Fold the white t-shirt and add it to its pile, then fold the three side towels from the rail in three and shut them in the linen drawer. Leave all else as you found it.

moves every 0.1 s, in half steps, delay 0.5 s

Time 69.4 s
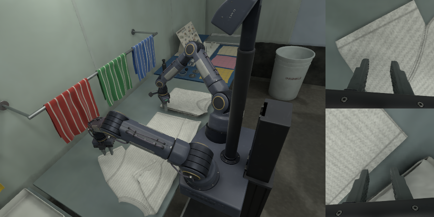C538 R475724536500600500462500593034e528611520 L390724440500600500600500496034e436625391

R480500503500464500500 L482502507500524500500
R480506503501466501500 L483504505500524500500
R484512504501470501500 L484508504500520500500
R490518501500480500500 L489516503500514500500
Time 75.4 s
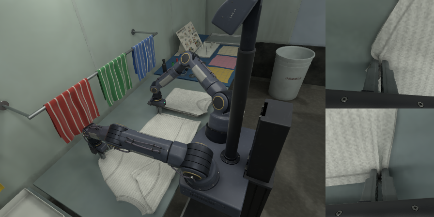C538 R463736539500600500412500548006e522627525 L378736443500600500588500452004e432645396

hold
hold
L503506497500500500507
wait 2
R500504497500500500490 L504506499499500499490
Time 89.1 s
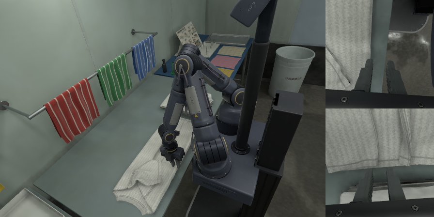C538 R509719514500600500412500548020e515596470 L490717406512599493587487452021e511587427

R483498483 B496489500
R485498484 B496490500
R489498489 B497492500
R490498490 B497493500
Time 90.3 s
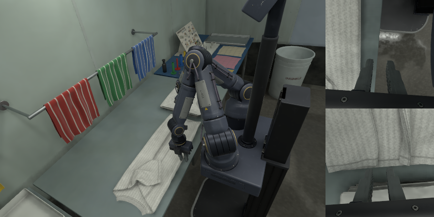C538 R509719514500600500412500548020e524599468 L500717414512599493587487452021e521587436

B499497504
B497488514
B495474530
B493460545
B491448558
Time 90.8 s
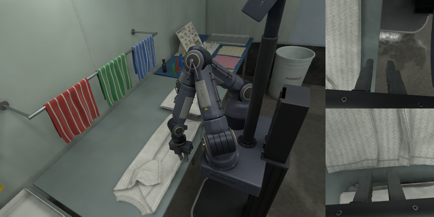C538 R508719514500600499412500548020e524599468 L500717415512599493587487452021e522587436

B490441567
B489436573
B490437573
B490438571
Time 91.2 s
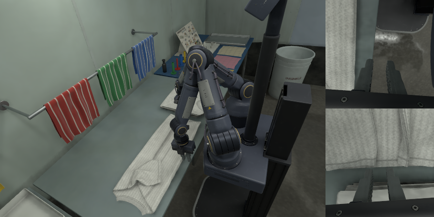C538 R508719515500600500410500543020e526599470 L505717415512599494589487457021e524587437

B491446562
B492455551
B494468537
B496480523
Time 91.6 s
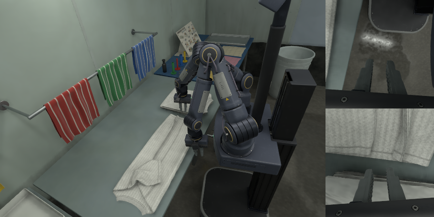C538 R507719521500600499404500528020e532599479 L521716422513599496595487473021e537587447

hold
hold
hold
hold
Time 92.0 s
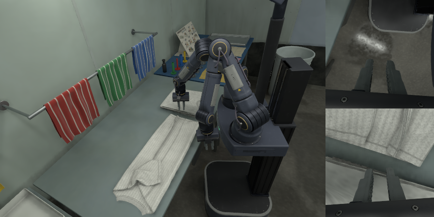C538 R504719526500600499400500508020e537599489 L538716432513599498599487492021e547587458

hold
hold
R494502497500502503500
R482506493497508508500
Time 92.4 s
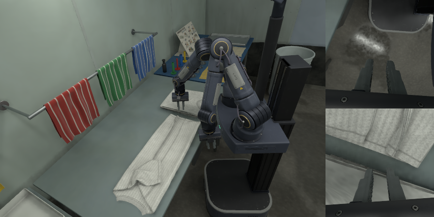C538 R504719526500600500400500506020e538599491 L539717432513599499599487495021e549587461

R469510488494514514500
R456512487491520520500e484498532
R444514488490528524500e480496542
R434512492490538527500e478496549
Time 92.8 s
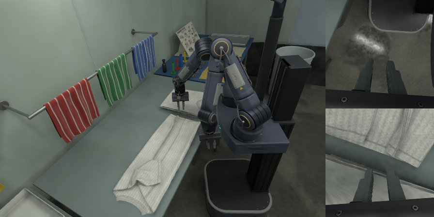C538 R504719526500600499400500506020e538599491 L540717433513599499599487494021e550587461

R426508496488546528500e478498555
R425504504488556528500e478496563
R433502515490564527500e481498569
R439498526488572523500e482498576
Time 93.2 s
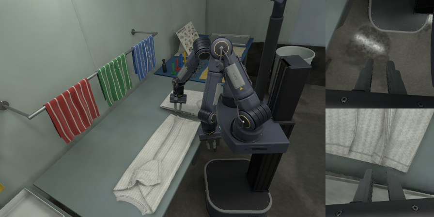C538 R496722524489599496402490518020e536599494 L540717433513599499599487494021e550587461

R456496538489578517500e486498580
R474494542489582508500e491498582
R497496540487586498500
R508494531486580494500
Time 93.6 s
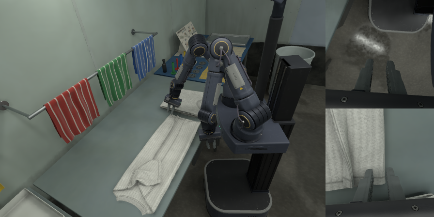C538 R481724524469595496418475551020e531599505 L540717433513599499599487494021e550587461

R515490519489568491500e504498533
R518488504489558489500e504496510
R526488489486552486500e504496507
R530490482485550484500e504496510
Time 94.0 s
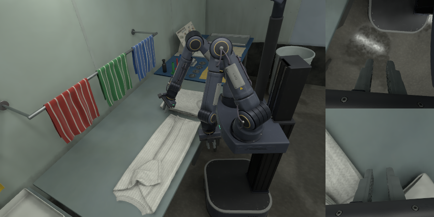C538 R473724530460592507455473585020e528598522 L540717433513599499599487494021e550587461

R531492475483544483500e504498510
R527490468482538484500e504498510
R526488463482532484500e503498509
R523488463483526486500e501498507
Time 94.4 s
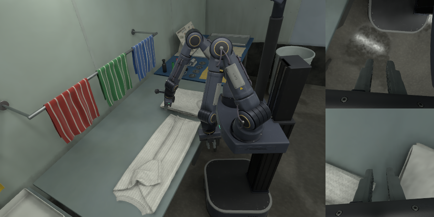C538 R476722534475595517506484599020e529598530 L540717433513599499599487494021e550587461

R519490468485520487500e501500507
R514492475487516490500e500500506
R510494482492510494500
R506494489
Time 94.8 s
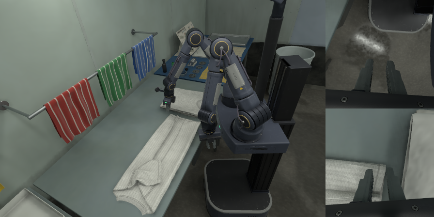C538 R482720529490599510535494594020e530597532 L540717433513599499599487494021e550587461

R504498496499502499500
R501498499
hold
hold
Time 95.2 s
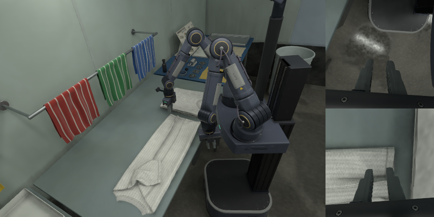C538 R485718523499600502546499589020e531596533 L540717433513599499599487494021e550587461

L500500500
L494502503500500503500
L481504513501498507500
L466508522503496511500
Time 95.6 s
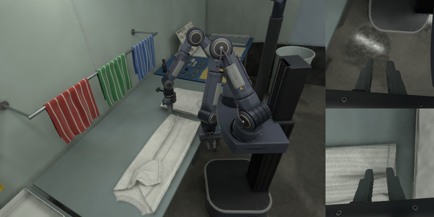C538 R485718522500600500549500587020e531596533 L540717433513599499599487494021e550587461

L452510533503492517500
L439512543504490521500e494504503
L432512553505488526500e493504501
L427512563507484527500e490504498
L427508571508480528500e490504498
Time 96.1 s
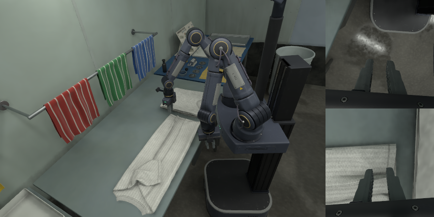C538 R485718522500600500548500587020e531596533 L538717434511599499599489495021e549587461

L430506580510476527500e489506497
L437504584511472523500e487506498
L451502584511468517500e487506498
L464500589511464514500e487506498
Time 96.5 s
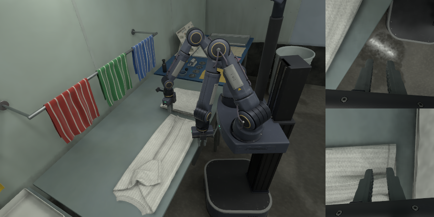C538 R485718522500600500548500588020e531596533 L525720442497600502600503501021e548588461

L481498586510460507500e487506498
L496498582510456502500e486506500
L513496574509454494500e487506501
L528496568509452489500e489506497
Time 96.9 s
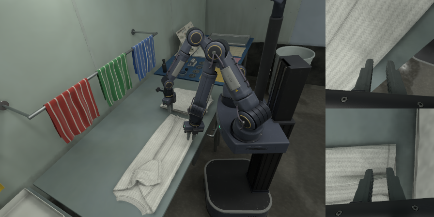C538 R485718522500600500548500588020e531596533 L511722458479598506596520518021e546590461

L542494563507452482500e487506496
L550494554504454479500
L557490553503458477500
L558488547503466477500
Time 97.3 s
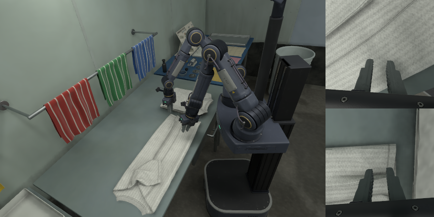C538 R485718522500600500548500588020e531596533 L506722476472596505586523546021e543591461

L553486540503472477500
L544488530502478482500e493504496
L534490520500486486500e497502500
L523494512500494492500
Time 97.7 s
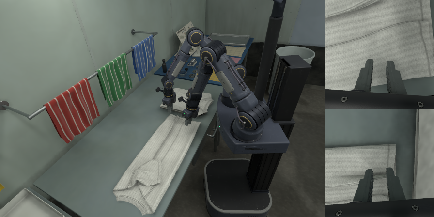C538 R485718522500600500548500588020e531596533 L513721489481598501567512573021e542592461

hold
hold
hold
hold
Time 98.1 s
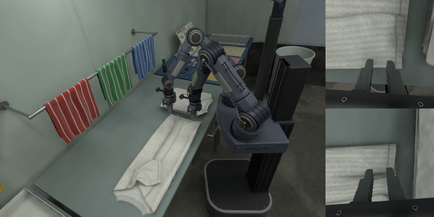C538 R485718522500600500548500588020e531596533 L523719498496600500551502586021e540593460

hold
R503500500500500500522 L501500499500500500522
R503504500 L501504499
R503510500 L500510500
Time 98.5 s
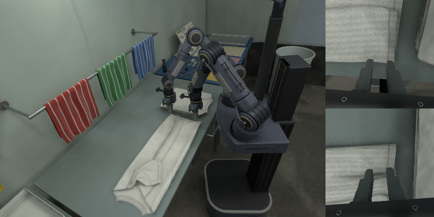C538 R485718522500600500548500588020e531596533 L526718500500600499549500587021e540593460

R503520500 L500522500501498501500
R503530500 L501530501
R501540501 L503540500
R500544500500500503500 L501544499
R500542500 L501546496
R501536499 L500538497
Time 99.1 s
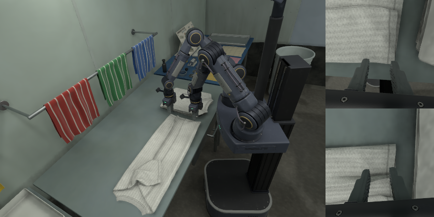C538 R485719522501600500548500588037e530597533 L526719500500600499549500587040e539594461

R503526500 L501526499
R501516499 L501516499
R503506497
R503502497
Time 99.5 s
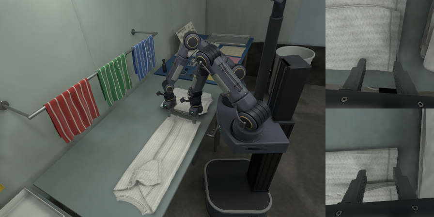C538 R485726523501600500548500587042e525602532 L526726500500600500548500588043e537598466

hold
hold
L501500499
hold
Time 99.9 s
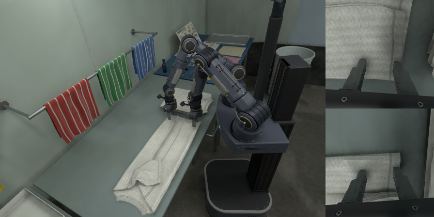C538 R485733523500600500548500588042e522606532 L526733500500600500548500588043e536603470

hold
R500496497
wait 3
R503502497 L503502497
R504508496 L504506499
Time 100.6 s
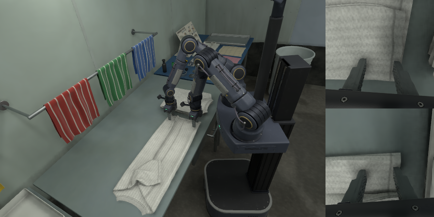C538 R485734522500600500548500588042e522606531 L526734500500600500548500588043e536603470

R504510496 L504508499
R503508497 L501506499
R501506499 L501506499
R503506500 L501506499
hold
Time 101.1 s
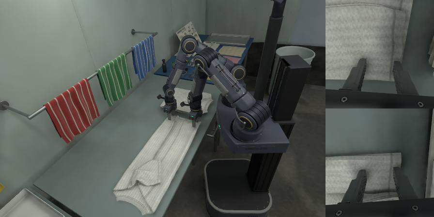C538 R485734522499600500548500588042e522606531 L526734500500600500548500588043e536603470

hold
hold
hold
L503504497
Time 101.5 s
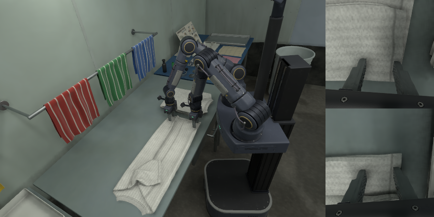C538 R486735522499600500548500588042e521607531 L526735500500600500548500588043e535604471

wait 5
R501504499500500500497 L503504497500500500497
hold
hold
R503504500499500499497
L501504499499500499497
R501504499500500500497
L503504497500500500497
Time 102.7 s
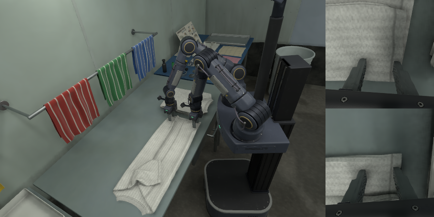C538 R486735522499600500548500588042e521607530 L526735500500600500548500588042e535604471

R503504497499500501497
L501504499500500500497
R503504500500500500497
L503504497500500500497
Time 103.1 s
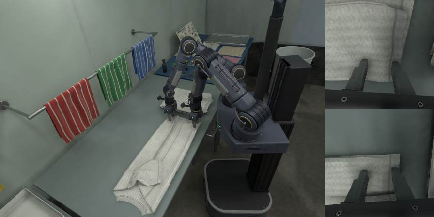C538 R486735522500600500548500588037e521607531 L526735500500600500548500588037e535604471

R501506499500500500497
L501504499500500500497
R503504500500500500497
L501504499499498499497
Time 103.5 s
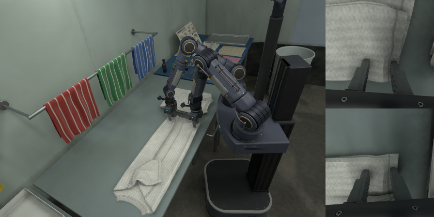C538 R486735522500600500548500588032e521607531 L526735500500600501548500588033e535604471

R503504500500500500497
L503504497500500500497
R503504500500500500497
L501504496499500501497
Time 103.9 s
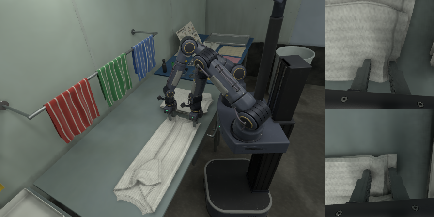C538 R486735522500600500548500588027e521607530 L526735500500600501548499588028e535604471

R503506500500500500497
R503504500 L501506499500500500497
R503504500500500500497
L501504496500500500497
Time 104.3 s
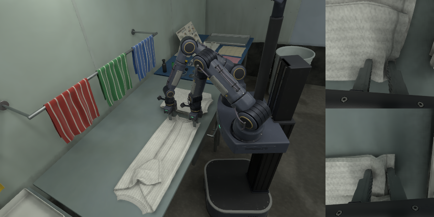C538 R486735522500600500548500588023e521607530 L526735500500600501547499588024e535604471

R503506500500500500497
L501504499500500500497
R504504499500500500497
L501504499499500499497
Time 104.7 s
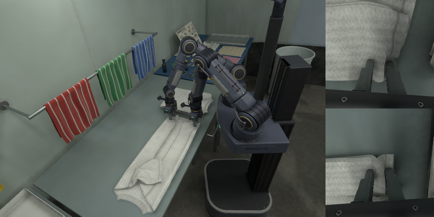C538 R486735522500600500548500588019e521607531 L526736500500600500548500588020e535604471

R503504500
R503504500499500499497 L503504497500500500497
hold
R503506500500500500500 L501504499499500501497
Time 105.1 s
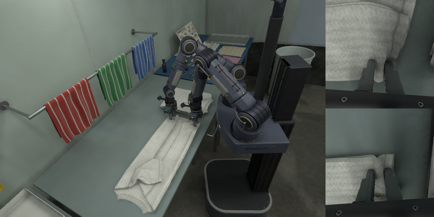C538 R485735522499600500548500588015e521607531 L526735500500600501548499588016e535604471

hold
R503504500 L501506499500500500497
hold
L501504496
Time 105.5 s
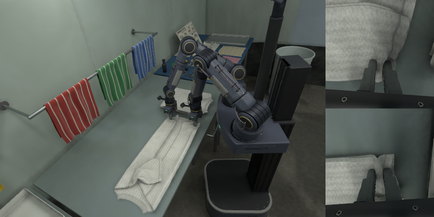C538 R485735522500600500548500588013e521607531 L526735500500600500548499588012e535604471

hold
hold
L501504499500500500507
hold
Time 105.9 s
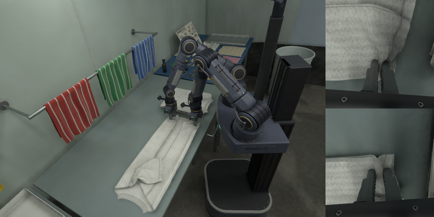C538 R486735522499600500548501588013e521607531 L526736500500600500548500588005e535604471

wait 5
R503504500500500500494 L501504499500500500490
R503504500500500500494
R503504500500500500494
hold
R503506500501500499495
R503504500501500499495
R503504500500500500495
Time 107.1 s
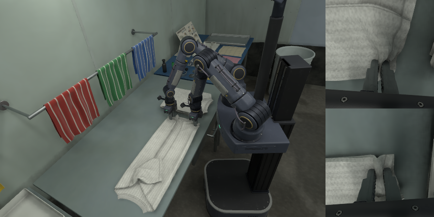C538 R485735522499600500548501588013e521607531 L526735500500600501548499588005e535604471

hold
hold
hold
L503502497
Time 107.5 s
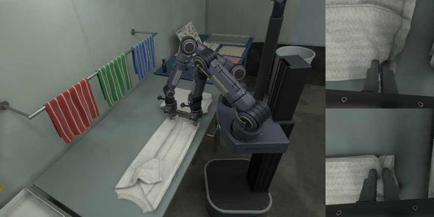C538 R485735522500600500548500588009e521607531 L526735500500600501547499588004e535604471

R504502499 L503500497
R504496499 L501494496499502501500
R503490500501500499500 L501488496
R501480499 L501480496
R499472496 L500472494
R499460493 L499460490
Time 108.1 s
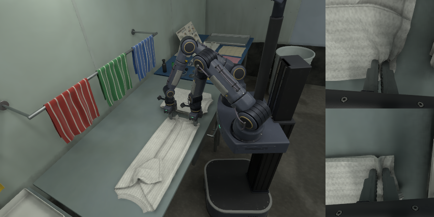C538 R485735522500600500548501587008e521607531 L526735500500600501547499588004e535604471

R499454490 L497454486
R499452487 L496452487
R497458489 L496458490
R496468490 L497470494
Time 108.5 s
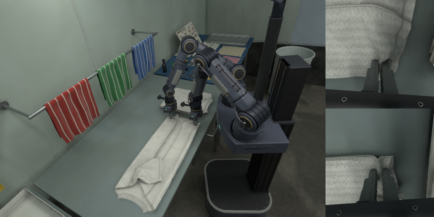C538 R486733522500600500548500587008e522606531 L526733499500600500548500588004e536602470

R499478493 L499480496
L499490496497500500500
hold
L501500499500500500500
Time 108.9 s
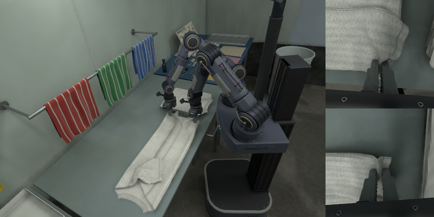C538 R485725520500600500548500587008e526600531 L525724497499600500548500588004e538596463

hold
R501498499
hold
L501498499
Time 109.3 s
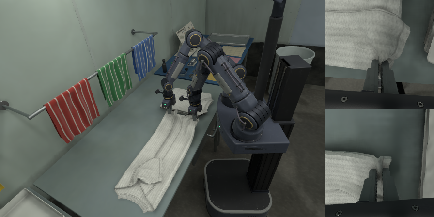C538 R484720519500600500548500587008e529598531 L524720496500600499548501588004e539593460

R499492496 L500492497
R496484493 L499484493
R494470486 L496472487
R492458480 L493462482
R489450474 L492452477
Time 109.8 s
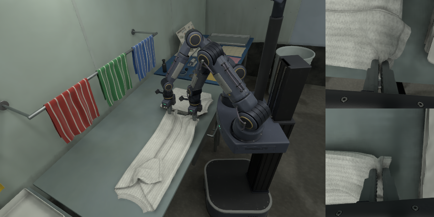C538 R484720519500600500548500587008e529598531 L524720496500600499548501588004e539593460

R489446472 L492444472
R488442470 L490440470
R486440469 L488438470
R485442464 L485442467
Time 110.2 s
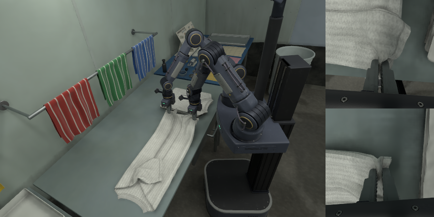C538 R483717518500600500549500587008e530596530 L524717495500600499548501588004e539591457

R482446462 L482444462
R481450457 L481448457
R481454457 L479452456
R481454457 L481454455500500500500
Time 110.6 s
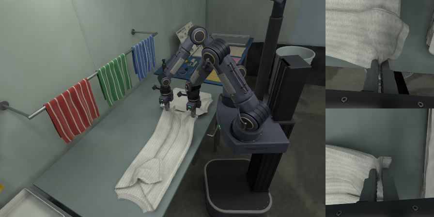C538 R481706512500600500548500587008e534592528 L521706490500600500548500588004e542585446

R481454457 L481454455
R483458457 L482460459
R485464464 L483466466
R488474473 L488476476
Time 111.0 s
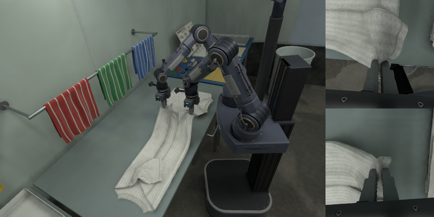C538 R477696506500600500549500587008e537590525 L518696483500600500548500588004e547580434

R492482483 L493482484
R497490491
L500496497
hold
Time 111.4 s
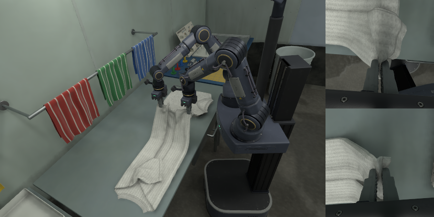C538 R472686496500600500549500587008e537590521 L513685473500600500548500588004e551578424

hold
hold
hold
hold
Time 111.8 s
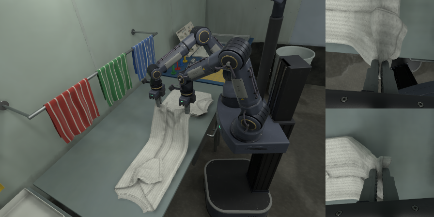C538 R470682492500600500549500587008e536591519 L511682469500600500548500588004e553577421

R503500503
hold
hold
hold
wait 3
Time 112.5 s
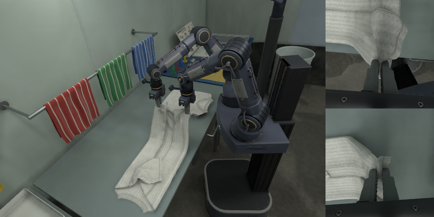C538 R470682492500600500548500587008e536591519 L511682469500600500548500588004e553577421

B501502500
B505510500
R501498499 B510521500
L500500494 B515533500
B519542500
B523550500
B526556500
